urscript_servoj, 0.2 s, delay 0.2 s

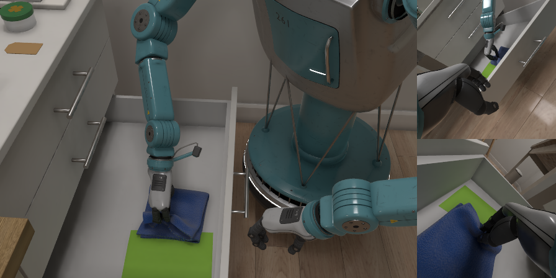R joints 64 24 -89 72 18 -26 42, 552 -66 330, 0 0 -100, 76 65 0, 1, tips 15 34 125, 21 51 126, 3 49 126. L joints 68 70 -81 116 67 -30 -14, 478 234 495, 0 0 -100, -49 87 0, 41, tips 15 -19 124, 21 -74 125, 4 -75 125. Torso joints 22. Camera 861 479 1227, -45 -54 -71, -76 65 -1
servoj([1.1175, 0.4157, -1.5512, 1.2642, 0.3116, -0.4597, 0.7290]) # right
rq_move(253) # right
set_thumb([0.015, 0.034, 0.125]) # right
set_index([0.021, 0.051, 0.126]) # right
set_middle([0.003, 0.049, 0.126]) # right
servoj([1.1929, 1.2153, -1.4108, 2.0323, 1.1619, -0.5169, -0.2527]) # left
rq_move(147) # left
set_thumb([0.015, -0.019, 0.124]) # left
set_index([0.021, -0.074, 0.125]) # left
set_middle([0.004, -0.075, 0.125]) # left
set_torso([0.022])

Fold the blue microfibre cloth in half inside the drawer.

servoj([1.0816, 0.4646, -1.5033, 1.3480, 0.2373, -0.4692, 0.7539]) # right
rq_move(255) # right
set_thumb([0.019, 0.067, 0.112]) # right
set_index([0.019, 0.030, 0.116]) # right
set_middle([0.005, 0.038, 0.120]) # right
servoj([1.1929, 1.2152, -1.4109, 2.0317, 1.1628, -0.5166, -0.2536]) # left
rq_move(146) # left
set_middle([0.005, -0.075, 0.125]) # left
